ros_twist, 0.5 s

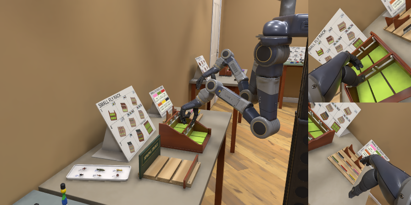R 422 -321 218, 0 0 -100, 96 27 0, 96, tips 15 -12 123, 21 106 124, 4 106 125, -13 107 122, -28 104 102. L 441 68 113, 6 4 -100, -100 2 -6, 22, tips 15 -29 124, 23 -65 125, 6 -65 126, -10 -41 64, -22 -40 58. Base. Camera 112 1344 576, 37 -89 -26, -93 -38 0

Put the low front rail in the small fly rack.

right_twist: {linear: {x: -0.001, y: 0.001, z: 0.000}, angular: {x: 0.00, y: 0.00, z: 0.00}}
right_gripper: {position: 0.096}
right_thumb: {thumb_x: 0.000, thumb_y: 0.000, thumb_z: 0.000}
right_index: {index_x: 0.000, index_y: 0.000, index_z: 0.000}
right_middle: {middle_x: 0.000, middle_y: 0.000, middle_z: 0.000}
right_ring: {ring_x: 0.000, ring_y: 0.000, ring_z: 0.000}
right_little: {little_x: 0.000, little_y: 0.000, little_z: 0.000}
left_twist: {linear: {x: -0.059, y: 0.191, z: 0.002}, angular: {x: -0.03, y: 0.00, z: 0.02}}
left_gripper: {position: 0.022}
left_thumb: {thumb_x: 0.000, thumb_y: 0.000, thumb_z: 0.000}
left_index: {index_x: 0.000, index_y: 0.000, index_z: 0.000}
left_middle: {middle_x: 0.000, middle_y: 0.000, middle_z: 0.000}
left_ring: {ring_x: 0.000, ring_y: 0.000, ring_z: 0.004}
left_little: {little_x: 0.002, little_y: 0.000, little_z: 0.003}
cmd_vel: {linear: {x: 0.000, y: 0.000}, angular: {z: 0.000}}
